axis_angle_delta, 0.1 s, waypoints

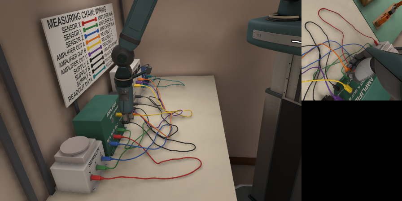R 540 -246 144, -21 -56 -80, 46 67 -59, 8, tips 14 36 123, 23 59 125, 6 59 124. Base. Camera 751 503 567, -34 -83 -44, -91 41 -9

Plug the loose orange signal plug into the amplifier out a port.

position: 2.0 -1.4 -2.4; rotation: -0.15 0.04 0.99 4.3; gripper: 0.0; thumb: 0.3 2.9 -1.4; index: -0.2 -1.3 -0.5; middle: -0.1 -1.5 -0.8
base: 0.0 0.0 0.0
